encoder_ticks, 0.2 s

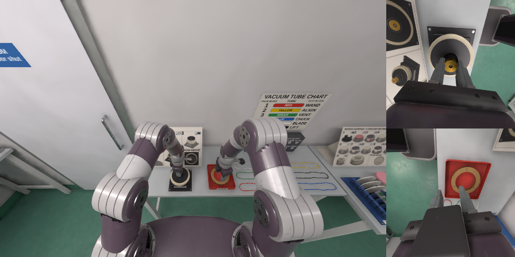R joints -5 16 38 106 0 21 -100, 380 -158 1011, 0 0 -100, 96 26 0, 42. L joints -16 31 36 91 0 22 99, 422 88 962, 0 0 -100, -99 12 0, 29. Torso joints 832. Base. Camera 25 0 1713, 73 1 -69, 1 -100 0
1986,2226,2478,3250,2051,2284,909,42,1870,2398,2455,3086,2049,2302,3171,29,832,0,0,2048

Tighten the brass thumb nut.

1986,2226,2477,3250,2050,2285,910,42,1872,2401,2455,3083,2048,2303,2851,1,832,0,0,2048
